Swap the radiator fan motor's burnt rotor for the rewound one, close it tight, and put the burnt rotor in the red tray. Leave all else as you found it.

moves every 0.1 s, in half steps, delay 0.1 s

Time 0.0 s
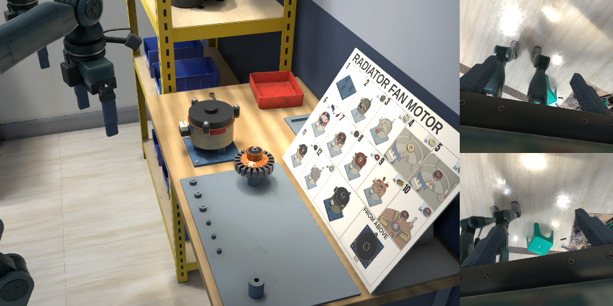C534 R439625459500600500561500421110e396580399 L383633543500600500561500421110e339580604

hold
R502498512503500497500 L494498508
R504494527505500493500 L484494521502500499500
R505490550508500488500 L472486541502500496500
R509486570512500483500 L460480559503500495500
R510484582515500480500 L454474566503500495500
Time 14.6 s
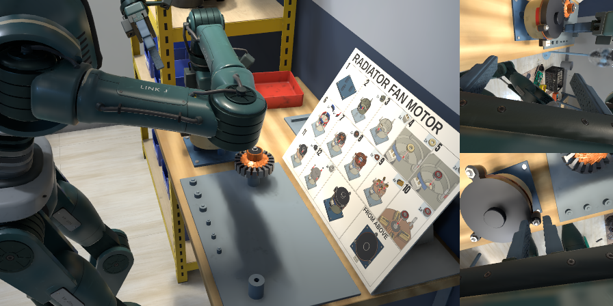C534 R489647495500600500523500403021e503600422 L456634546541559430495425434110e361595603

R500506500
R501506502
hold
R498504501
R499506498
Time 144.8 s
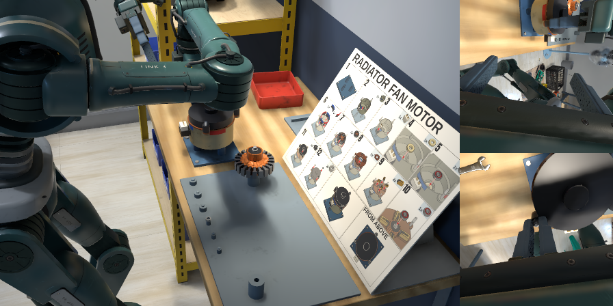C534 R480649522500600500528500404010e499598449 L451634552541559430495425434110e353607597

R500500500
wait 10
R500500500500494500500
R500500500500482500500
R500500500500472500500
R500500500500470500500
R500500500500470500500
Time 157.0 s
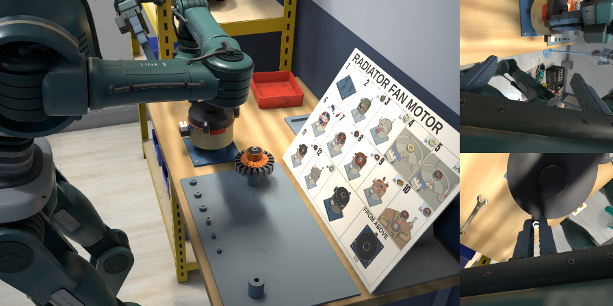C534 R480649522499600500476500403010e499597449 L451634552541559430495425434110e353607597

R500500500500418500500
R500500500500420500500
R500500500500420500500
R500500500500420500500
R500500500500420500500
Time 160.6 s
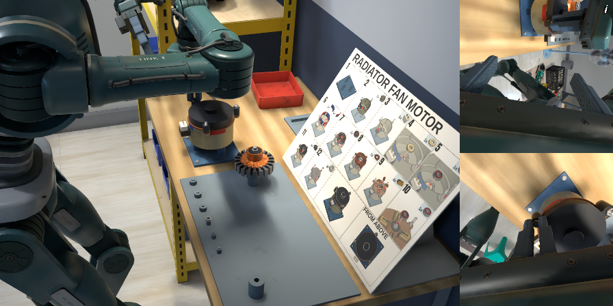C534 R480649522500600500597500477010e500593449 L451634552541559430495425434110e353607597

hold
hold
hold
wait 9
R500500500500514500500
R500500500500538500500
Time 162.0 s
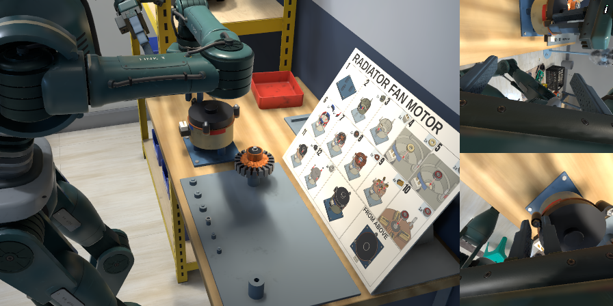C534 R480649522500600500597500476018e500593449 L451634552541559430495425434110e353607597

R500500500500556500500
R500500500500562500500
R500500500500562500500
R500500500500562500500
R500500500500562500500
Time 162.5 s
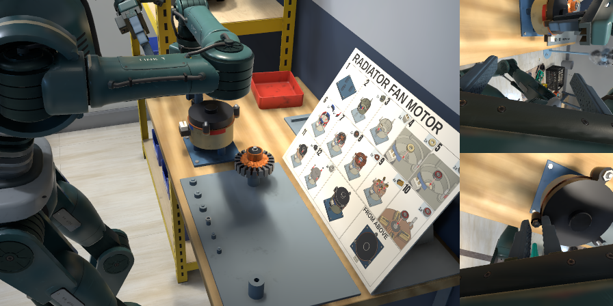C534 R480649522500600500572500431018e500594449 L451634552541559430495425434110e353607597

R500500500500564500500
R500500500501562502500
R500500500501562502500
R500500500500562500500
R498500501500562500500
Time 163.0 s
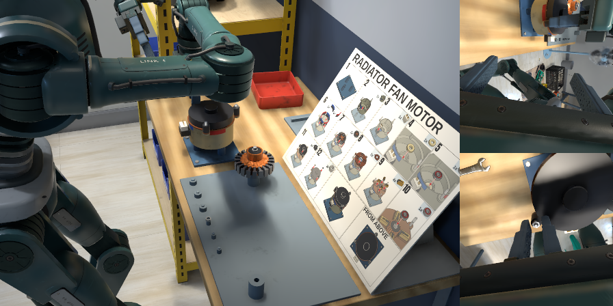C534 R480649522499600500522500402018e500595449 L451634552541559430495425434110e353607597

R498500501500562500500
R500500500500562500500
R500500500500562500500
R500500500500562500500
R500500500500562500500
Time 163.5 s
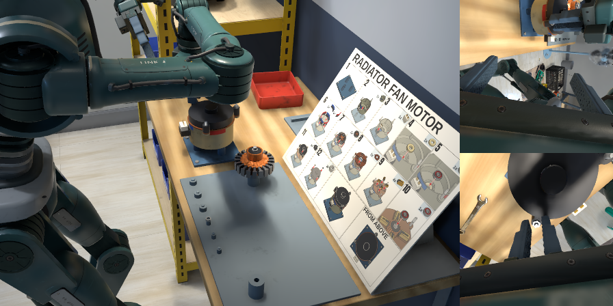C534 R480649522500600500464500407018e500595449 L451634552541559430495425434110e353607597

R500500500500562500500
R500500500500562500500
R502500499500562500500
R500500500500562500500
R500500500501562502500
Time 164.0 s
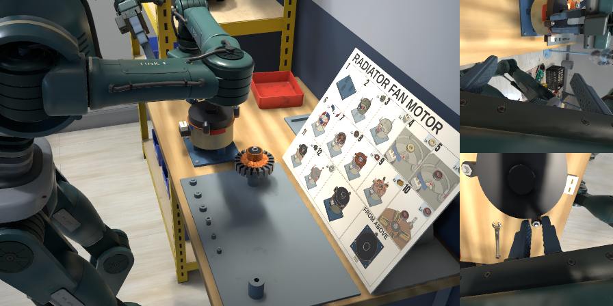C534 R480649522500600500419500441018e499596449 L451634552541559430495425434110e353607597

R500500500501562502500
R500500500500562500500
R500500500498562501500
R500500500498562501500
R500500500500562500500
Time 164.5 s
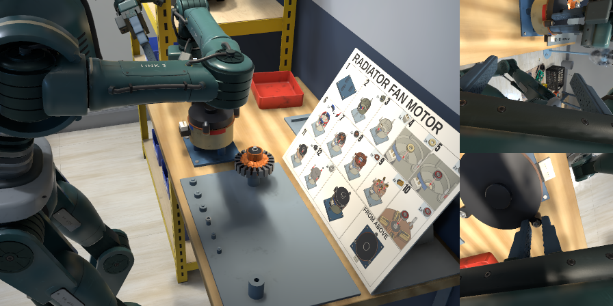C534 R480649522499600501400499495018e499598449 L451634552541559430495425434110e353607597

R500500500500548500500
R500500500500524500500
hold
hold
hold
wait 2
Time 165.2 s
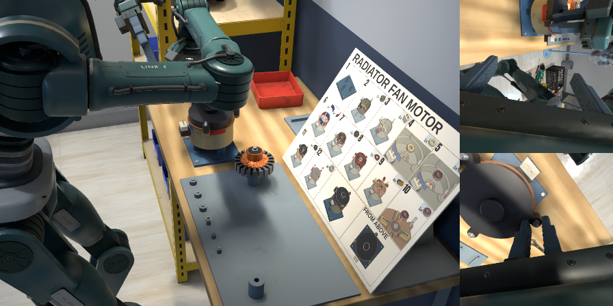C534 R480649522499600501403499523018e499598449 L451634552541559430495425434110e353607597

hold
R500500500500500500492
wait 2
R500500500500500500496
hold
R500500500500500500496
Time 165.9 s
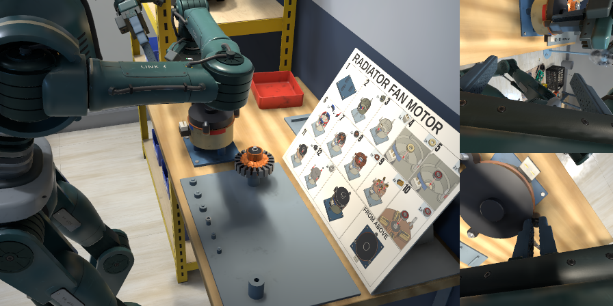C534 R480649522499600501403499523010e499598449 L451634552541559430495425434110e353607597

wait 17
R500500500500482500500
R500500500500450500500
R500500500500428500500
R500500500500420500500
R500500500502420499500
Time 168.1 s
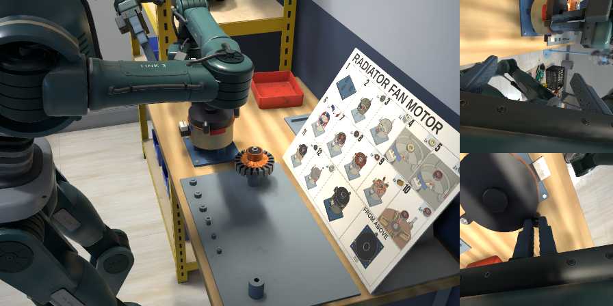C534 R480649522499600501400499492010e499598449 L451634552541559430495425434110e353607597

R500500500502420499500
R500500500500420500500
R500500500499420498500
R500500500500420500500
R500500500500420500500
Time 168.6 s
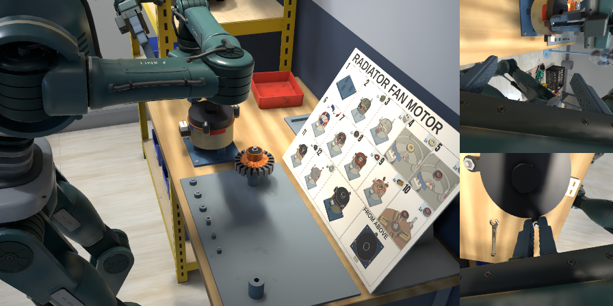C534 R480649522499600501433500426010e500596449 L451634552541559430495425434110e353607597

R500500500500420500500
R500500500500420500500
R500500500500420500500
R500500500500420500500
R500500500502420499500
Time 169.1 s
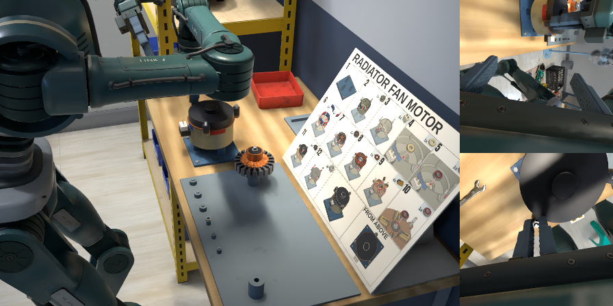C534 R480649522499600500501500400010e500594449 L451634552541559430495425434110e353607597

R500500500502418499500
R500500500500420500500
R500500500500420500500
R500500500500420500500
R500500500500420500500
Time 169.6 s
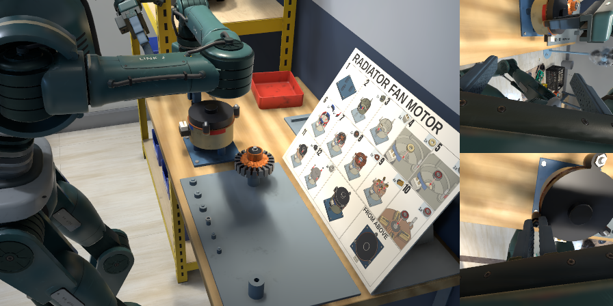C534 R480649522500600500568500427010e500593449 L451634552541559430495425434110e353607597

R500500500500420500500
R500500500500436500500
R500500500500468500500
hold
hold
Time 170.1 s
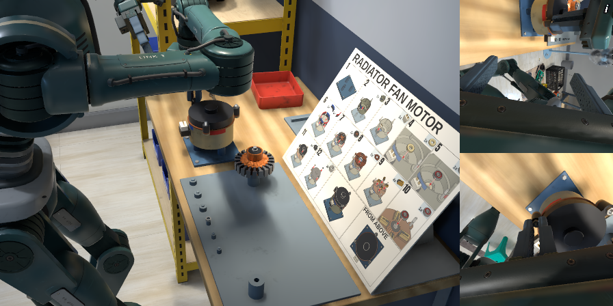C534 R480649522500600500597500477010e500592449 L451634552541559430495425434110e353607597

R500500500500500500500
hold
R500498500
hold
hold
R500500500
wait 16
R500500500500500500514
R500500500500500500507
hold
hold
hold
hold
hold
hold
hold
hold
hold
hold
hold
hold
R500500500500512500500
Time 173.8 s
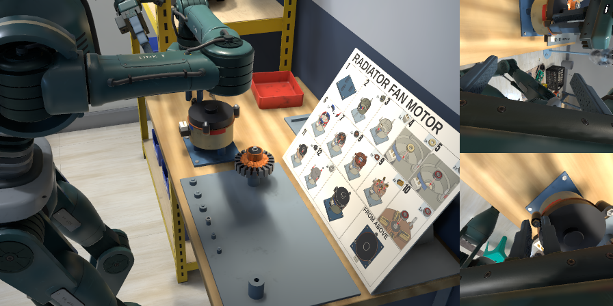C534 R480649522500600500597500478017e500592449 L451634552541559430495425434110e353607597

R500500500500536500500
R500500500500554500500
R500500500500562500500
R500500500500562500500
R500500500500562500500
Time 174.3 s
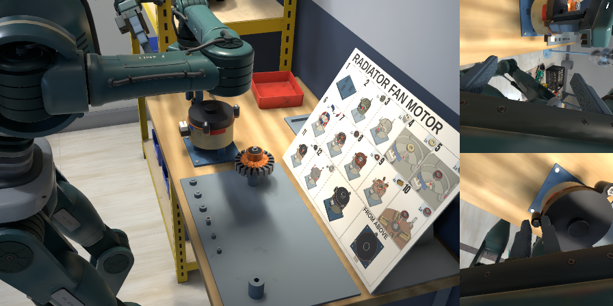C534 R480649522500600500584500445017e500592449 L451634552541559430495425434110e353607597

R500500500500562500500
R500500500500562500500
R500500500500562500500
R500500500501562502500
R499500498501562502500
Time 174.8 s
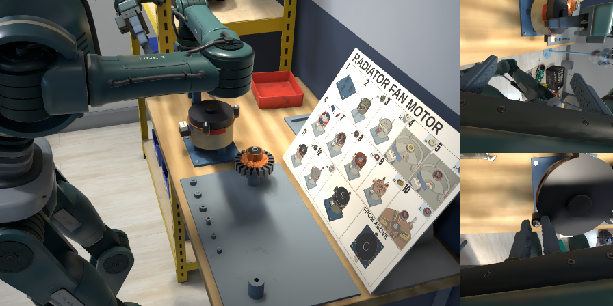C534 R480649522500600500540500408017e500593449 L451634552541559430495425434110e353607597

R499500498500562500500
R500500500500562500500
R501500502500562500500
R501500502498562501500
R500500500498562501500
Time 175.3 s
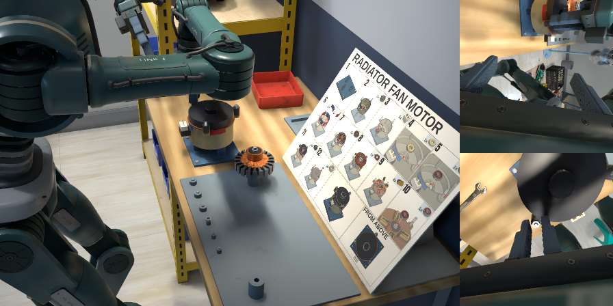C534 R480649522499600501483501401017e500594449 L451634552541559430495425434110e353607597

R500500500500562500500
R500500500500562500500
R500500500500562500500
R500500500500562500500
R500500500500562500500
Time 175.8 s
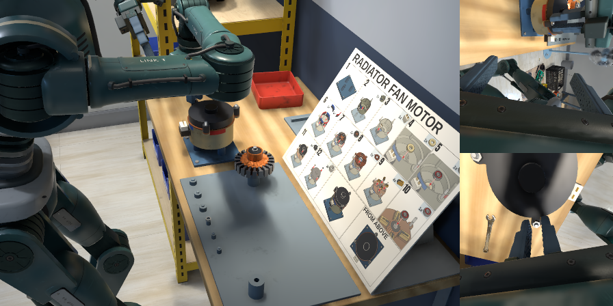C534 R480649522499600501432500427017e500594449 L451634552541559430495425434110e353607597

R500500500500562500500
R500500500500562500500
R500500500500562500500
R500500500500562500500
R498500501500562500500
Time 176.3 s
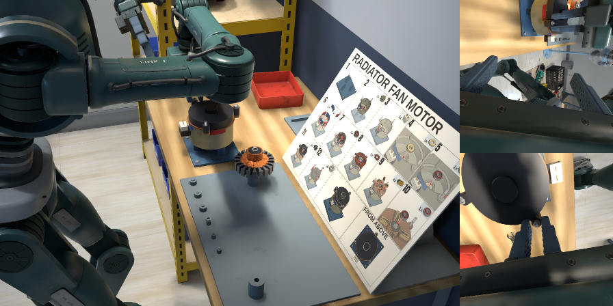C534 R480649522500600501403500476017e500595449 L451634552541559430495425434110e353607597

R498500501500562500500
R500500500500550500500
R502500499500526500500
R502500499500508500500
R500500500
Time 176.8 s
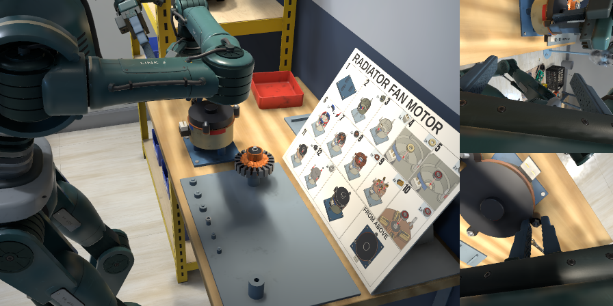C534 R480649522500600501402500522017e500596449 L451634552541559430495425434110e353607597

hold
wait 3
R500500500500500500493
hold
R500500500500500500495
hold
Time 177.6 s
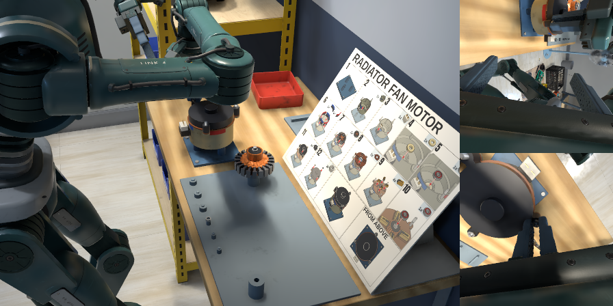C534 R480649522500600501403500523010e500596449 L451634552541559430495425434110e353607597

hold
R500500500500500500496
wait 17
R500500500500484500500
R500500500500454500500
R500500500500430500500
R500500500500420500500
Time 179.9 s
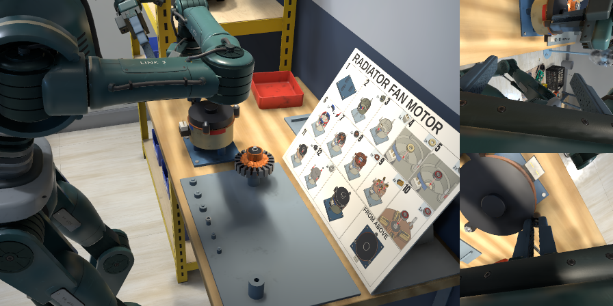C534 R480649522500600501400500507009e500596449 L451634552541559430495425434110e353607597

R500500500500420500500
R500500500500420500500
R500500500502420499500
R500500500502420499500
R500500500500420500500
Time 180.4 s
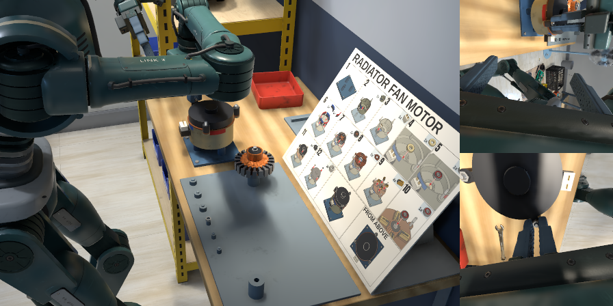C534 R480649522499600501422500438010e500594449 L451634552541559430495425434110e353607597

R500500500500420500500
R500500500500420500500
R500500500500420500500
R500500500500420500500
R500500500502420499500
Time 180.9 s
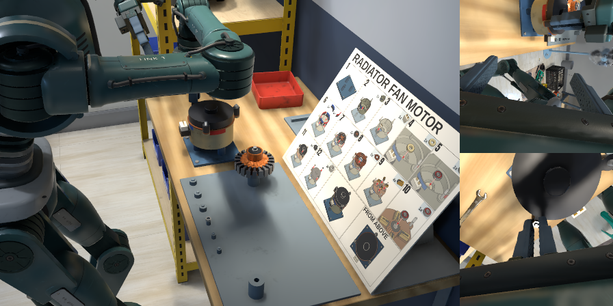C534 R480649522499600501485501401010e500593449 L451634552541559430495425434110e353607597

R500500500502420499500
R500500500500418500500
R500500500499420498500
R500500500499422498500
R500500500500420500500
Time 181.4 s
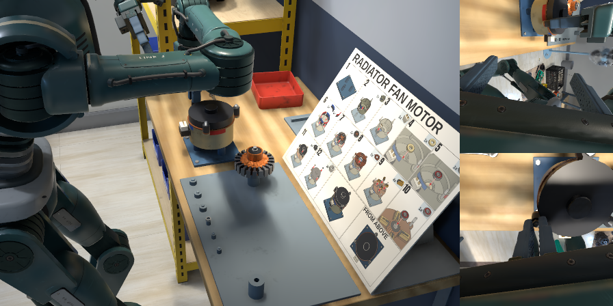C534 R480649522499600500556501417010e500592449 L451634552541559430495425434110e353607597

R500500500500420500500
R500500500500418500500
R500500500500434500500
R500500500500466500500
hold
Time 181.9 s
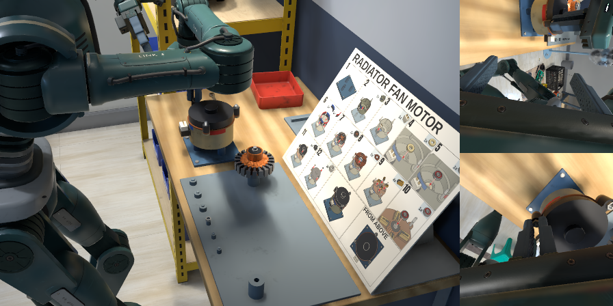C534 R480649522500600500596500474010e500591449 L451634552541559430495425434110e353607597

hold
R500500500500500500500
hold
R500498500
hold
R500496500
R500500500
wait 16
R500500500500500500514
R500500500500500500508
hold
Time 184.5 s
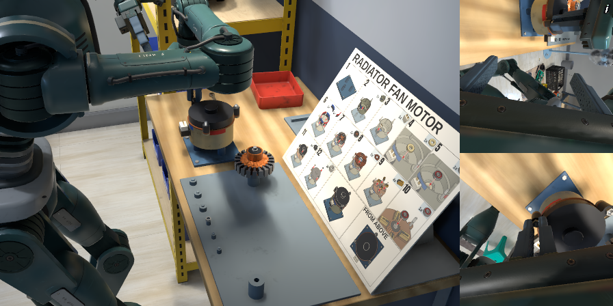C534 R480649522500600499597500478011e500591449 L451634552541559430495425434110e353607597

hold
hold
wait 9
R500500500500514500500
R500500500500538500500
R500500500500556500500
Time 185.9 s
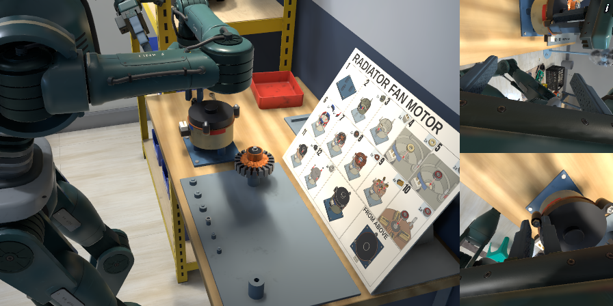C534 R480649522500600500595500470018e500591449 L451634552541559430495425434110e353607597

R500500500500562500500
R500500500500562500500
R500500500500562500500
R500500500500562500500
R500500500500562500500
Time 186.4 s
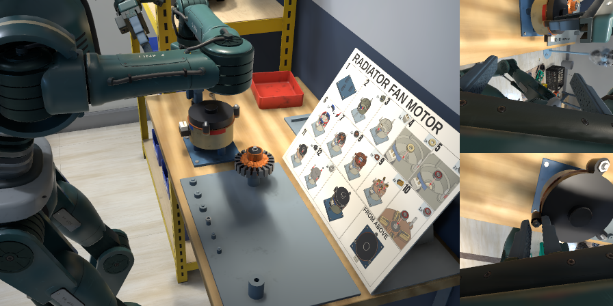C534 R480649522499600500564500423018e500591449 L451634552541559430495425434110e353607597

R500500500500564500500
R500500500501562502500
R500500500501562502500
R500500500500562500500
R498500501500562500500
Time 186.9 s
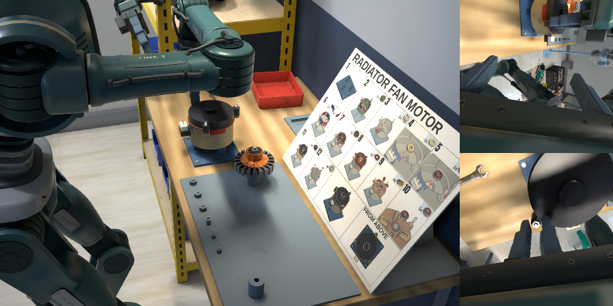C534 R480649522499600501511501401018e500592449 L451634552541559430495425434110e353607597

R498500501500562500500
R501500502500560500500
R500500500500562500500
R500500500500564500500
R500500500500562500500
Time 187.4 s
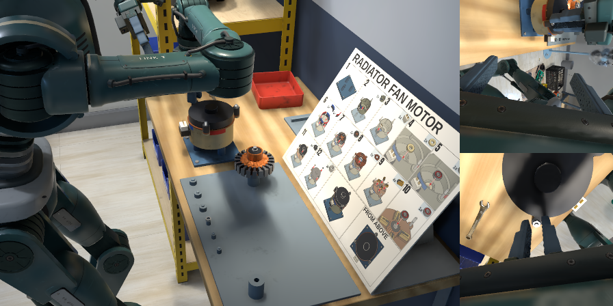C534 R480649522499600501454501411018e500593449 L451634552541559430495425434110e353607597

R500500500500562500500
R499500498500562500500
R500500500500562500500
R500500500501562502500
R500500500501560502500
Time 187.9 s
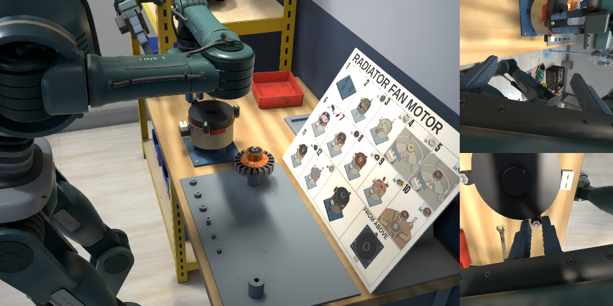C534 R480648522500600501413501451018e500593449 L451634552541559430495425434110e353607597

R500500500500560500500
R500500500498562501500
R500500500498564501500
R502500499500562500500
R500500500500548500500
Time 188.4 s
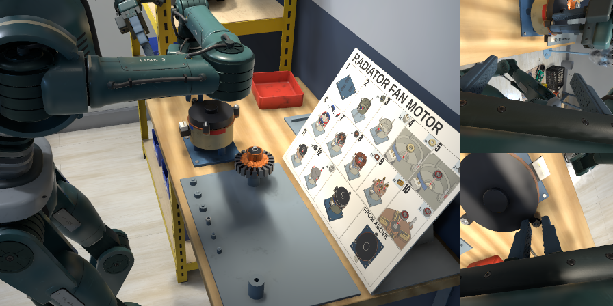C534 R480649522500600501400500507018e500594448 L451634552541559430495425434110e353607597

R500500500500524500500
hold
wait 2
R498500501
hold
hold
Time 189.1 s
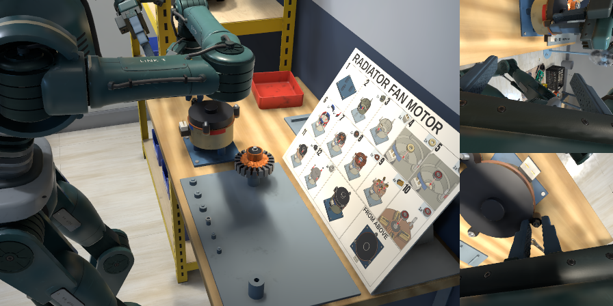C534 R480649522500600501403500523018e500594449 L451634552541559430495425434110e353607597

hold
R500500500500500500492
hold
hold
R500500500500500500496
hold
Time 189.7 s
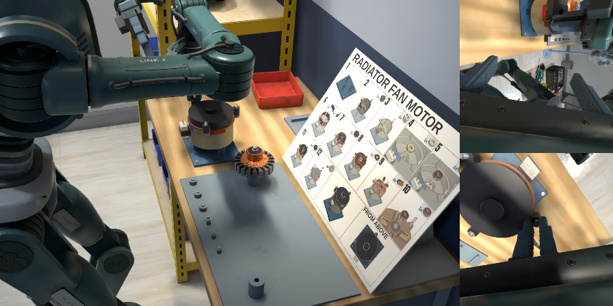C534 R480649522500600501403500523010e500594449 L451634552541559430495425434110e353607597

R500500500500500500496
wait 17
R500500500500482500500
R500500500500450500500
R500500500500428500500
R500500500500420500500
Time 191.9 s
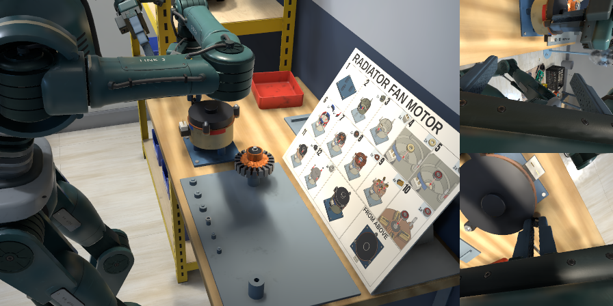C534 R480649522500600501400500506010e500594449 L451634552541559430495425434110e353607597

R500500500500420500500
R500500500500420500500
R500500500500420500500
R500500500502420499500
R500500500502422499500
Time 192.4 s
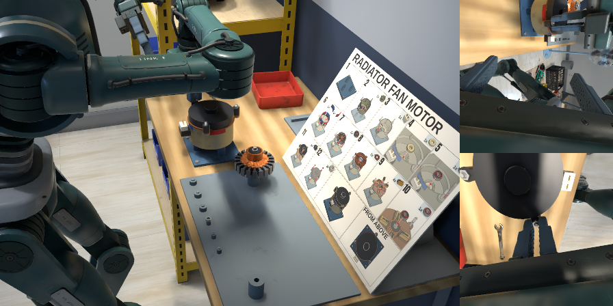C534 R480648522499600501423500436010e500593449 L451634552541559430495425434110e353607597

R500500500500420500500
R500500500500418500500
R500500500500420500500
R500500500500420500500
R500500500500420500500
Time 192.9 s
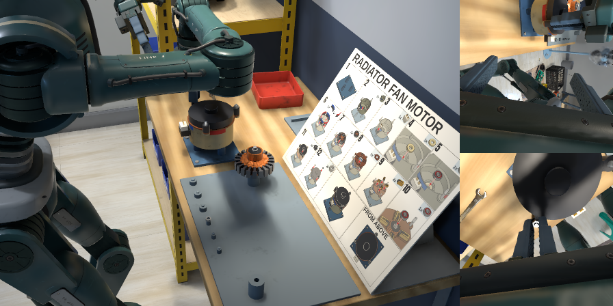C534 R480648522499600501486500401010e500592449 L451634552541559430495425434110e353607597

R500500500502420499500
R500500500502420499500
R500500500500420500500
R500500500499420498500
R500500500500418500500
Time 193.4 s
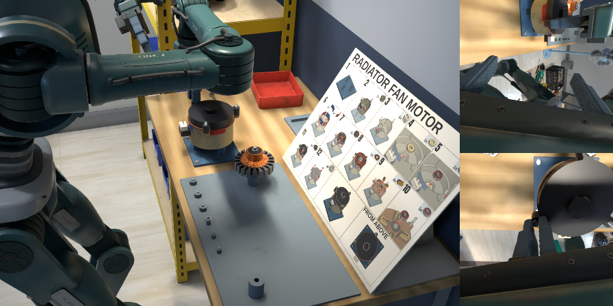C534 R480648522499600500557501418010e500591449 L451634552541559430495425434110e353607597

R500500500500420500500
R500500500500420500500
R500500500500438500500
R500500500500470500500
hold
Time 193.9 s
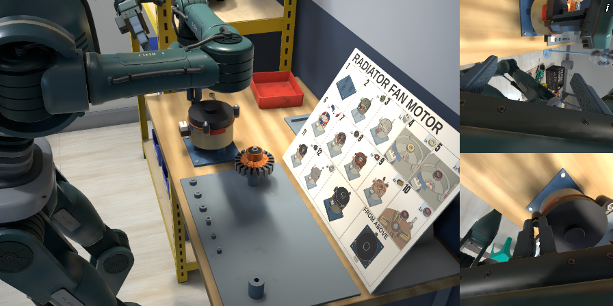C534 R480648522499600499597501474010e500591449 L451634552541559430495425434110e353607597

hold
R500500500500500500500
hold
R500498500
hold
R500496500
R500500500
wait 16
R500500500500500500514
R500500500500500500508
hold
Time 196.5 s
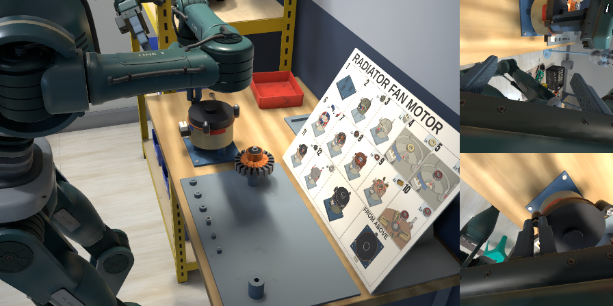C534 R480648522499600499597501478010e500591449 L451634552541559430495425434110e353607597

hold
hold
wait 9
R500500500500512500500
R500500500500536500500
R500500500500554500500
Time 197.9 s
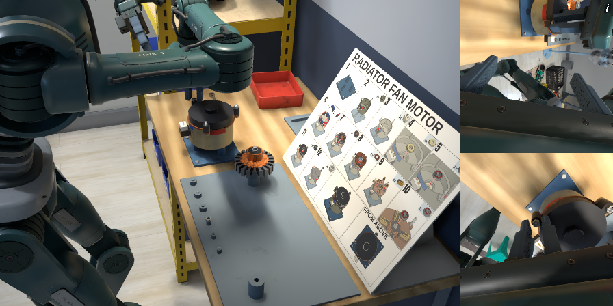C534 R480648522499600499596501471018e500591449 L451634552541559430495425434110e353607597

R500500500500562500500
R500500500500562500500
R500500500500562500500
R500500500500562500500
R500500500500562500500
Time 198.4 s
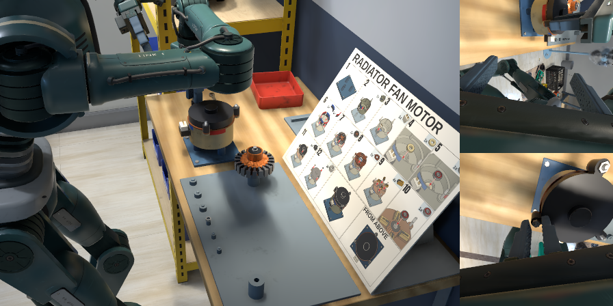C534 R480648522499600500565500424018e500591449 L451634552541559430495425434110e353607597

R500500500500562500500
R498500501501562502500
R498500501501562502500
R501500502500562500500
R501500502500562500500
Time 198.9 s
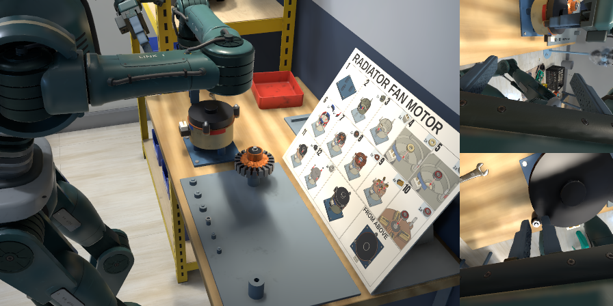C534 R480648522499600501512501401018e500591449 L451634552541559430495425434110e353607597

R500500500500562500500
R499500498500562500500
R500500500500564500500
R500500500500562500500
R500500500500562500500
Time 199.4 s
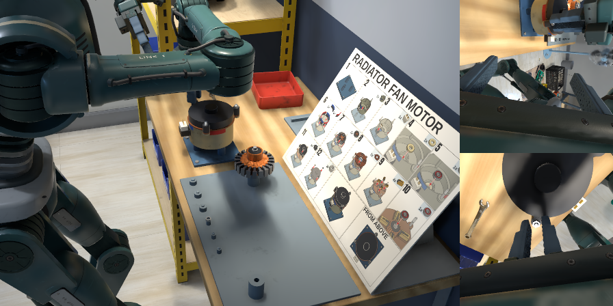C534 R480648522499600501455501411018e500592449 L451634552541559430495425434110e353607597

R500500500500562500500
R500500500500562500500
R500500500500562500500
R500500500501562502500
R500500500501562502500
